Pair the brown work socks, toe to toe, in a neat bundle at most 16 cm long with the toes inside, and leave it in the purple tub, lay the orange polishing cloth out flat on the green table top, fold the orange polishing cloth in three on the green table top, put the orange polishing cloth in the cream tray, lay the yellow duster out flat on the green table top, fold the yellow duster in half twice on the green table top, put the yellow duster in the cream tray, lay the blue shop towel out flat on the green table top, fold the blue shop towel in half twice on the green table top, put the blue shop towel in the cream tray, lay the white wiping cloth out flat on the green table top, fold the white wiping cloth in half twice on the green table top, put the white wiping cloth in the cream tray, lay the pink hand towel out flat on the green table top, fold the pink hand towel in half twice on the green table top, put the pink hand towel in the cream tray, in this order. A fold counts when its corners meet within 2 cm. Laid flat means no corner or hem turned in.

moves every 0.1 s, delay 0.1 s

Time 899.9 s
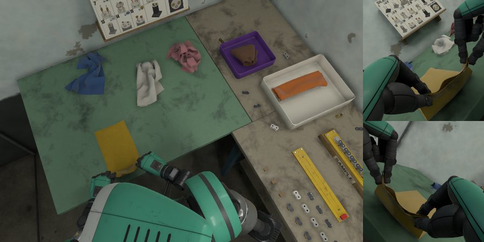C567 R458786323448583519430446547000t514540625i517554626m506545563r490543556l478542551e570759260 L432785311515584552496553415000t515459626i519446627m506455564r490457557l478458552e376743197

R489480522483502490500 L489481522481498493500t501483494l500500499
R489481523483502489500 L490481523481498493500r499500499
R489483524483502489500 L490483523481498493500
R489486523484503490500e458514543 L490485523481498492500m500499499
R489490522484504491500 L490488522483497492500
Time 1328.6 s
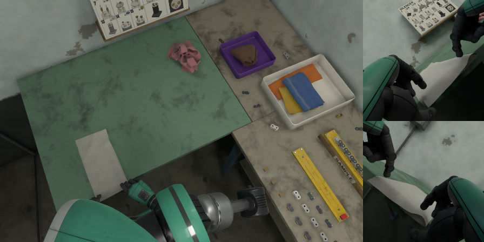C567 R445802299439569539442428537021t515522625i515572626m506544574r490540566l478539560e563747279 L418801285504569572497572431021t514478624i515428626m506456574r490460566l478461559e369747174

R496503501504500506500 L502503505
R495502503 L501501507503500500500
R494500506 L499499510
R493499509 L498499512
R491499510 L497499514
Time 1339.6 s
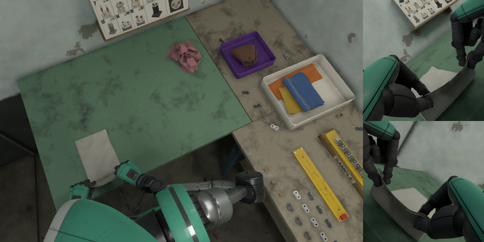C567 R436786313451585519431449551000t515539626i516554626m507544566r490541559l478541553e561741295 L413784302514585550500551414000t515462626i517447626m507455564r490457556l478458551e356743188

R490481520482502490500t501511496i502488496r499501499 L490481520482498492500
R490481520482501490500t501512496i502487496m500501499 L490481520481499492500
R489483521482501490500t501514495i502486495m500501498r500501498l501501499 L490484521481499492500
R489486521482502491500t501515495i503485495l500501498 L490486521482498491500e490491536
R490489520483503492500t501516494i503484494m500500498 L490489521483497491500
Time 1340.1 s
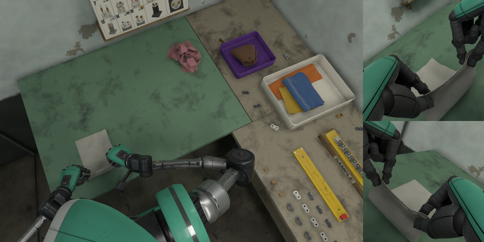C567 R432777323466594493426478564000t515539625i517553626m507545564r490543557l478541552e552736311 L408777311525594523508521403000t516461625i518447626m507455563r490457556l479458551e348738207

R491491519484504493500 L491491520485496492500
R491493518484504493500t500515495i501486495e479496518 L491493519485496492500
R491495518485504493500t500516495i501485494 L491494519486496492500
R491496518485504494500t500515495i501486495r499501499 L490496519486496492500
R492498517486504494500t501514496i502487496 L491498516487496492500
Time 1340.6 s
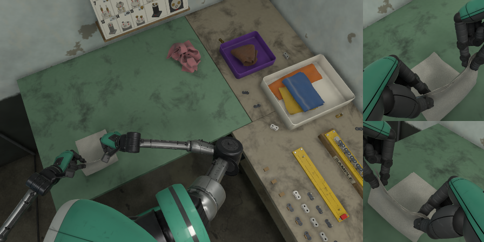C567 R427774331476592469430505571000t515539625i516554626m507545563r490543556l478542551e541734319 L404773320538592501516494401000t515461625i518447626m507455563r490457556l479458551e348738221

R495498511491503496500t501510497i502490497m500500501r500500501 L495498510491497495500
R498499504m500500502r500499502l501499501
Rm500500503r500499502l501499502
Rr500499502
L500500500
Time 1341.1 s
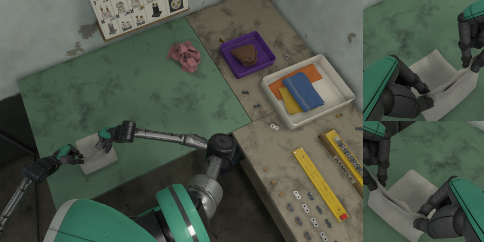C567 R426774334479590463432514572000t515538626i517553626m507545566r490542558l478541553e537734321 L402773323542590494518485403000t515461625i518447626m507455563r490457556l479458551e349738225

Rm500499501l500500501
hold
hold
hold
hold
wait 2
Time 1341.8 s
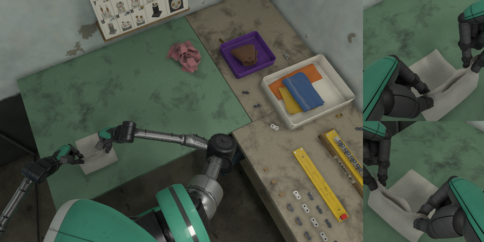C567 R426774334479590463432514572000t515538626i517553626m507544567r490542559l478541554e537734321 L402773323542590494518486403000t515461625i518447626m507455563r490457556l479458551e349738225

hold
hold
hold
hold
hold
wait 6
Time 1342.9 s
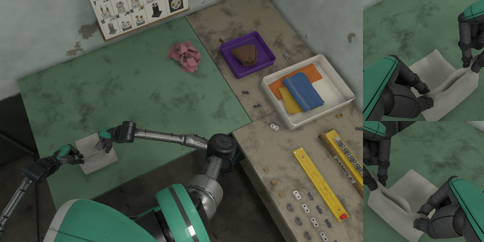C567 R426774334479590463432514572000t515538626i517553626m507544567r490542559l478541554e537734321 L402773323542590494518486403000t515461625i518447626m507455563r490457556l479458551e349738225

hold
hold
hold
hold
hold
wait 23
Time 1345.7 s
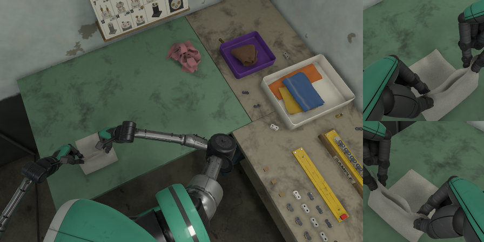C567 R426774334479590463432514572000t515538626i517553626m507544567r490542559l478541554e537734321 L402773323542590494518486403000t515461625i518447626m507455563r490457556l479458551e349738225

hold
hold
hold
hold
hold
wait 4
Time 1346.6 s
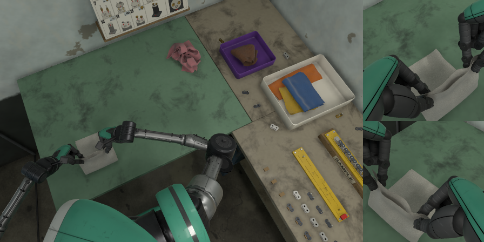C567 R426774334479590463432514572000t515538626i517553626m507544567r490542559l478541554e537734321 L402773323542590494518486403000t515461625i518447626m507455563r490457556l479458551e349738225

hold
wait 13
R496502508495502496500 L496502508494498499500
R492505516490503492500 L492505515488497497500
R489508521487504489500 L490508520484496496500
R490509521487504489500 L489509521483496496500
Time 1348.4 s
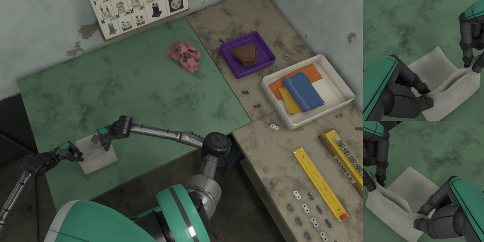C567 R424775338485587454436527572000t515538626i517553626m507544567r490542559l478541554e529735324 L400775327546587484521472406000t515461625i518447626m507455563r490457556l479458551e351738233

R490510519487505489500 L490509519484495497500
R491510517488505490500 L492510517485496497500
R491512516491503492500l501500500 L493513516488497498500
R492513516494501495500 L492514516492499499500
R492516516496500496500 L492516516494500499500
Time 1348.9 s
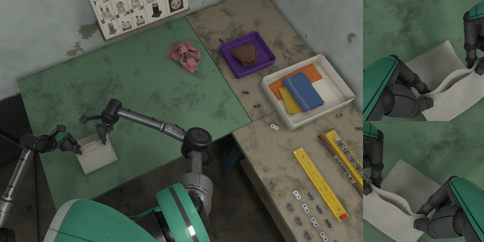C567 R420781347495579439446550568000t515538626i517553626m507544567r490542559l479541554e514735327 L396780335552579467523450417000t515461625i518447626m507455563r490457556l479458551e358737248

R492517516496500497500 L492517516495500499500
R493517515496500496500 L493517515495500499500
R494515513497500497500t501512497i501490497 L494515513495500499500
R495511511498500498500t501513496i501489496m500501499r500500499 L495512510
R496509509t501512497i501490497l500500499 L496509509499499500500
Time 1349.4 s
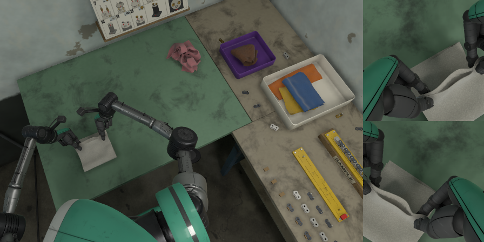C567 R416789354500574433449557564000t514539626i516553626m507544566r490542559l479541554e502735327 L392788342553574460522442422000t515461625i518447626m507455563r490457556l479458551e364736257

R497507508500500499500t502510497i502491497 L496507507
R497506507 L497506507
R497506506m500499501r500500501l500500501 L497506506499500500500
R497506506500501500500i501490497 L497506506
R497506505 L498505505
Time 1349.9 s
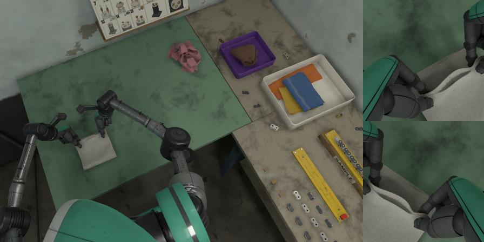C567 R415792357500574433450558564000t514540625i517554626m507544566r490542559l478541553e497734326 L391792346554574459522441422000t515461625i518447626m507455563r490457556l479458551e368735261

R498506504500500500500 L498506504
R499506503t501510497 L498506503
R498506503 L498506503
R498506503 L498506503
R499506502 L499506503
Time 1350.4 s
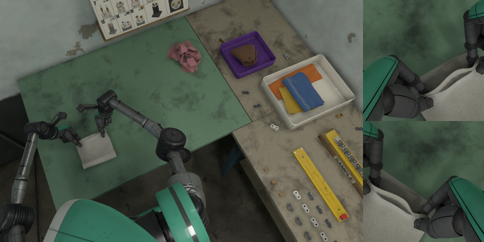C567 R414795359500574433450558564000t514539626i517553626m507544567r490542559l478541554e493734326 L390795347554574459522441422000t515461625i518447626m507455563r490457556l479458551e370735264

R500504501
hold
hold
hold
hold
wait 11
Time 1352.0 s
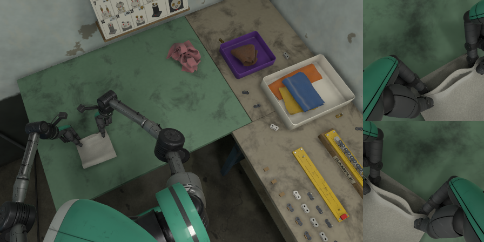C567 R413797359500574433450558564000t514539626i517553626m507544567r490542559l478541554e493734326 L390796348554574459522441422000t515461625i518447626m507455563r490457556l479458551e371735264

hold
hold
hold
hold
hold
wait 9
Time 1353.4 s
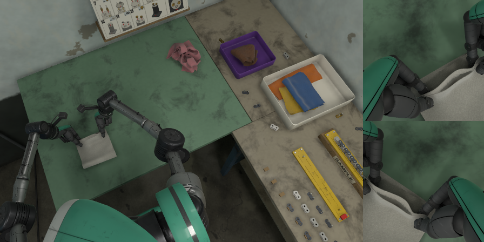C567 R413797359500574433450558564000t514539626i517553626m507544567r490542559l478541554e493734326 L390796348554574459522441422000t515461625i518447626m507455563r490457556l479458551e371735264

hold
hold
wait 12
R501498498 L500499498l499500500
R502497497t501508498i501493498m500500502r500500502l501500501 L501497497t501487496i500512496m500501502r500501502l500501501
R502497497t501500498i500501499m500500505r500498503l501498503 L501497496t500498498i498501498m500501506r500501504l501501503
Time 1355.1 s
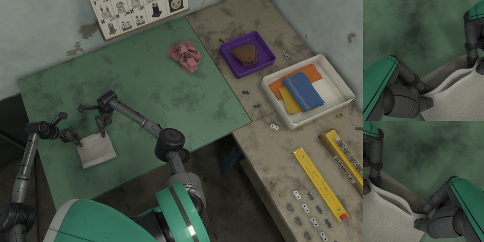C567 R414796359500574433450558564000t514539626i517553626m507544567r490542560l478541554e494734326 L390796347554574459522441422000t515461625i518447626m507455563r490458557l478459551e370735263

R502498498t501502499m500500506r500498504l500499503 L501497497t500498499i498500499m500502508r500500506l501502507
R501498499t501496499i499507499m500500505r500498504 Lt501505499i499493499m500501508r500501504l500501504
R501498500t501493499i498516500r500500502l500500502 L499498499t501509499i499490499m500500506
Ri498512498r500500502 Lm500500502r500500502l500500502
Rt500496500i499504500r500501501l500500502 L500499500t500504500i499496500m500499501r500500502
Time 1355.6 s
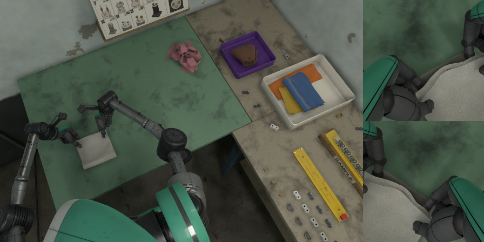C567 R414795358500574433450558564007t515531624i515564625m507544574r490540565l479539558e495734326 L390795347554574459522441422006t515468624i516438625m507457574r490459563l478460557e369735263

Rr500501501 Li500500501
Lr500500502l500500501
Rt500501500 Lr500500502
R500500500i500499500 Lt500499500r500501502
R499500501 L499500501l501500501
R498500503 L498500503
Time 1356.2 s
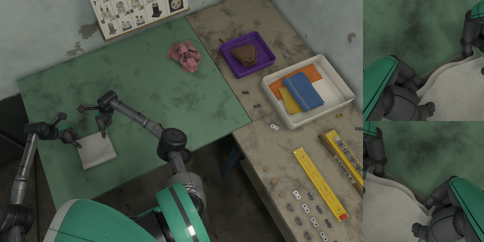C567 R414795358500574433450558564007t515531624i515563626m507543574r490540566l478539559e494734326 L390795347554574459522441422007t515469624i516438626m507456574r490460566l478461559e370735263

R497499507 L497500507
R495500510 L495500510
R493500512 L494499513
R493500513 L493500513
R494500513 L494500513
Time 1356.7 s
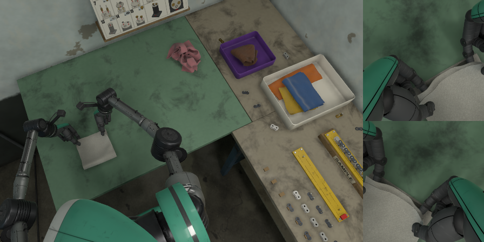C567 R412795363500574432450559564007t515531624i515562626m507543574r490540566l478539559e486731325 L387795351554573459522441423007t515468624i516438626m507456574r490460567l479461560e375731269

R494500512 L494500512
R495500510 L495499511
R496498508t500498500i500502500 L496498508t500502500i500498500
R498494506 L498495505
R498490504 L498491504t500503500i500497500
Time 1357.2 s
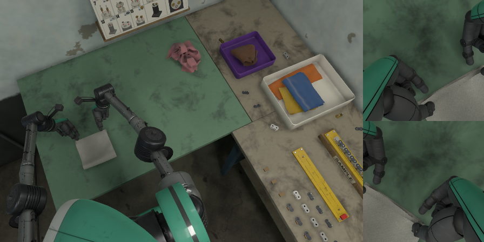C567 R409795368500574432450559564008t515530624i515563626m507544574r490540566l478539559e474724323 L385794356554573459522441422008t515469624i516437626m507456574r490460567l479461560e385722278

R499485502t500497500i500503500 L498484503t500503500i499497500e490500497
R499481501t500498500 L499481501
R501487501 L499487499
hold
hold
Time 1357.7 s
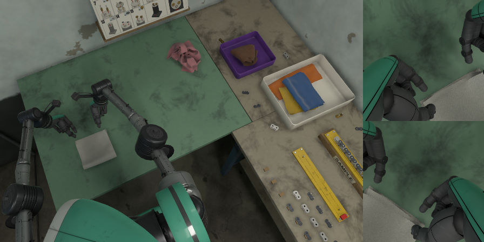C567 R409789369500574433450558564012t515528624i515566626m507544574r490540566l478539559e478724325 L384788357554574459522441422013t515473624i515434626m507456574r490460567l479461560e380723276

hold
hold
L500499500
R501497497502498500500t500499500 L500497497502502501500t500501500i500499500
R505494493505495501500 L502494491504506504500
R510493488508491501500t500498500i500501500e542514510 L504493484506509506500i500499500
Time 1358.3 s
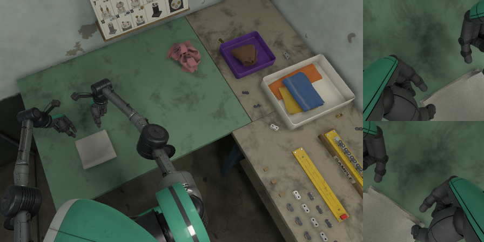C567 R410788368502576435448556564013t515527624i515566626m507544574r490540566l478539559e482726326 L384787356551576459521443420014t515473624i515433626m507456574r490460567l479461560e376726273

R512492485509490502500 L506492481507510506500i500499500
R513493483509489502500i500502500 L506493479507511506500t500502501i500498500
R512494483509489502500t500499500 L508494478507511506500t500502500
R512496482509489502500t500499500i499502500 L509496477508511506500
R512497482509489502500 L509497477508511506500
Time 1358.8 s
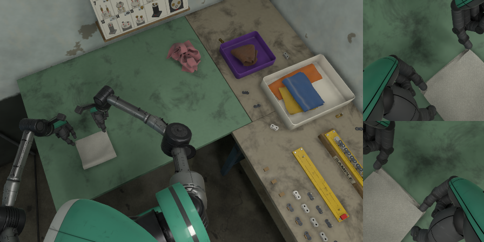C567 R416785361510586450434543562016t515525624i515569626m507544574r490540566l478539559e502731329 L387785346534586462511457411016t515475624i515431626m507456574r490460567l479461560e362733258

R512498480510489503500t500498500 L510498475507511506500t500501500i500499500
R513500478510489503500i500501500 L512500472508511505500e482504472
R514502475509489504500t500498500i500502500 L513503468508510505500t500502500i500498500
R515504472509489504500 L515505465508509505500
R515506471509490504500t500498500i500502500 L516506463508509505500t500502500i500498500
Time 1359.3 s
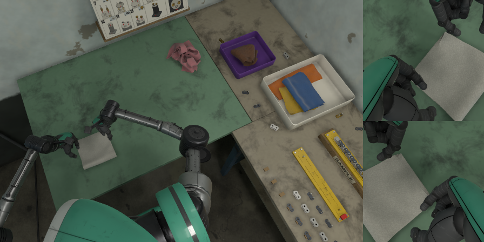C567 R423786350512594468421529554019t515523624i515571626m507544574r490540566l478539559e517734327 L392785332518594471499470404019t515477624i515430626m507456574r490460567l479461560e354736243

R515506473509490504500 L516508464509509505500
R513506476509490504500 L515508468509509505500i500499500
R510505482509489504500 L512508476509509505500
R507503488508491503500 L508508484507508504500
R503501494505495502500 L504509493504505502500
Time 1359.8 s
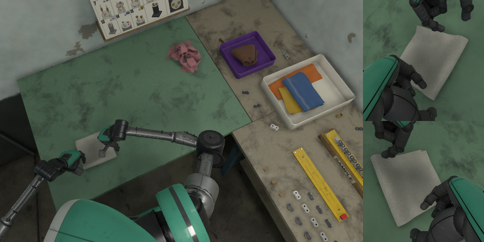C567 R429789340510599486411515543021t515522624i515572626m507544574r490540566l478539559e530735324 L399789318505599484486485402021t515478624i515428626m507456574r490460567l479461560e349738228

L501510498
L499509501
L500509500
R500500500 L500507500
L500505500
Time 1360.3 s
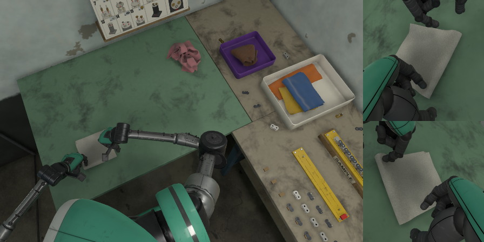C567 R429789340509599488410514542021t515522624i515572626m507544574r490540566l478539559e530735324 L399794318505599485484486402021t515478624i515428626m507456574r490460567l479461560e350739227

L500502502
L499501503
L498500504
L498500505
L498500505
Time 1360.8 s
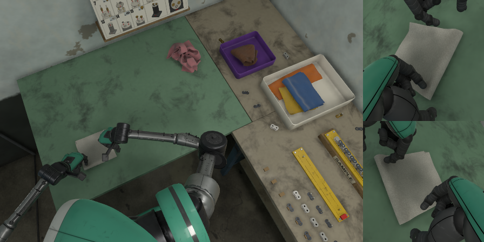C567 R429789340509599488410514542021t515522624i515572626m507544574r490540566l478539559e530735323 L398795319505599485484486402021t515478624i515428626m507456574r490460567l479461560e351740228

L498499505
L498496503
L499492502
L499487502
L500486502
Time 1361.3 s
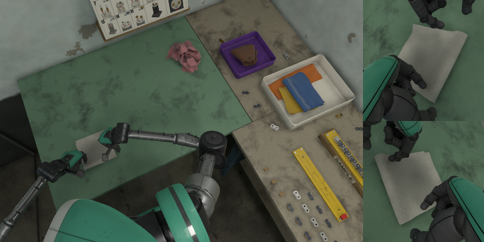C567 R429789340509599488410514542021t515522624i515572626m507544574r490540566l478539559e530735323 L398792321505599485484486402021t515478624i515428626m507456574r490460567l479461560e350739230

L500490501
hold
hold
hold
L492502515
L485504531
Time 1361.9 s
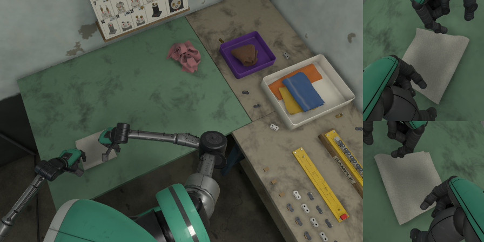C567 R429789340509599488410514542021t515522624i515572626m507544574r490540566l478539559e530735324 L397790321505599485484486402021t515478624i515428626m507456574r490460567l479461560e350738231

L482505538
L484505533e508497523
L488505525
L492505517501500501500
L496506509
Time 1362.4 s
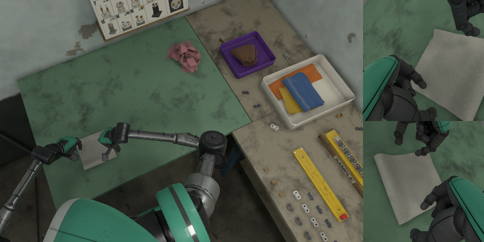C567 R429789340509599488410514542021t515522624i515572626m507544574r490540566l478539559e530735323 L390793337505599484484485402021t515478624i515428626m507456574r490460567l479461560e354738242

L498506505
L499506503
L499506501
L499505501
L500504500
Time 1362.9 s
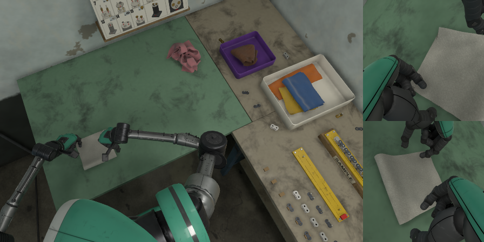C567 R429789340509599488410514542021t515522624i515572626m507544574r490540566l478539559e530735323 L389796339504599485484486402021t515478624i515428626m507456574r490460567l479461560e356739243

hold
hold
L500500501
L499500502
L499499504
